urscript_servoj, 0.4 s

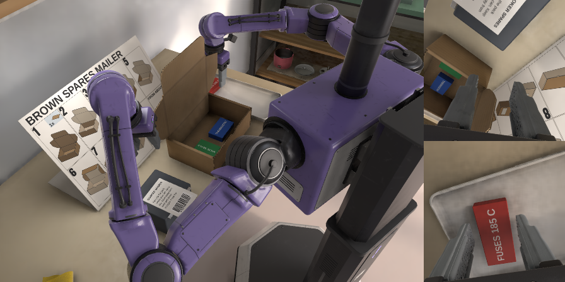R joints 92 12 86 70 -52 -107 -16, 563 -15 35, -1 -1 -100, -95 -31 1, 52. L joints 144 113 76 132 -3 -152 58, 298 385 193, 16 -28 -95, 62 77 -12, 40. Torso joints 629. Base. Camera -251 582 794, 56 -39 -73, -59 -80 -2
servoj([1.6121, 0.2167, 1.5061, 1.2201, -0.9151, -1.8707, -0.2850]) # right
rq_move(113) # right
servoj([2.5175, 1.9707, 1.3279, 2.2964, -0.0545, -2.6608, 1.0109]) # left
rq_move(146) # left
set_torso([0.629])
set_base([0.000, 0.000, 0.0000])

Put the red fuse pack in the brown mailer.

servoj([1.5922, 0.2167, 1.4946, 1.2239, -0.9447, -1.8381, -0.2968]) # right
servoj([2.5166, 1.9694, 1.3296, 2.2957, -0.0529, -2.6613, 1.0118]) # left
set_base([0.000, 0.000, -0.0003])
